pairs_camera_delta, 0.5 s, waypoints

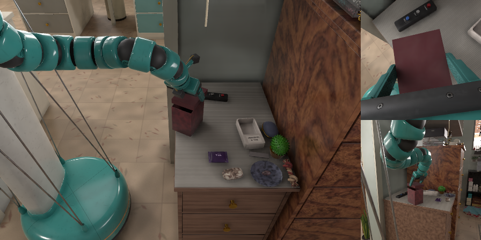R 34 -95 956, 27 26 93, 88 32 -35, 90. Camera 1406, -1 -73 -69

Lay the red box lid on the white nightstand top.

position x=+91 y=+10 z=-9 rotation rx=+0.1 ry=-5.7 rz=-5.2 grip=-6
